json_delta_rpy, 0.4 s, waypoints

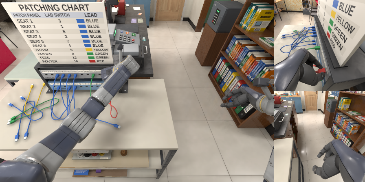R 458 -372 1058, 28 45 -85, 85 -53 0, 15, tips 15 25 124, 15 68 125, 6 43 74, -10 40 66, -22 39 59. L 700 150 999, 63 3 -78, 13 -99 7, 4, tips 14 -33 124, 16 -58 127, 7 -46 62, -10 -44 56, -22 -42 51. Base. Head 0 47. Camera 115 -1 1494, 68 0 -73, 0 -100 0

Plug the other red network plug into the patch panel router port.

{"right": {"position": {"x": -0.3, "y": -0.2, "z": 0.0}, "rotation": {"roll": -0.1, "pitch": 0.0, "yaw": 0.0}, "thumb": {"thumb_x": 0.1, "thumb_y": 0.0, "thumb_z": 0.0}, "index": {"index_x": -0.2, "index_y": -0.7, "index_z": -0.3}, "middle": {"middle_x": -0.1, "middle_y": 0.0, "middle_z": 0.1}, "ring": {"ring_x": 0.0, "ring_y": -0.1, "ring_z": -0.1}, "little": {"little_x": 0.2, "little_y": 0.1, "little_z": 0.0}}, "left": {"position": {"x": -1.7, "y": 0.0, "z": -0.1}, "rotation": {"roll": 0.0, "pitch": 0.2, "yaw": 0.1}, "grip": 0.16, "thumb": {"thumb_x": 0.5, "thumb_y": 7.2, "thumb_z": -0.1}, "index": {"index_x": -0.9, "index_y": -9.7, "index_z": -1.3}, "middle": {"middle_x": 0.0, "middle_y": 0.5, "middle_z": 4.5}, "ring": {"ring_x": 0.0, "ring_y": 1.5, "ring_z": 3.5}, "little": {"little_x": 0.5, "little_y": 1.5, "little_z": 2.5}}, "base": {"forward": -0.1, "left": 0.0, "turn_left": 0.0}, "head": {"pan": -0.2, "tilt": -0.1}}
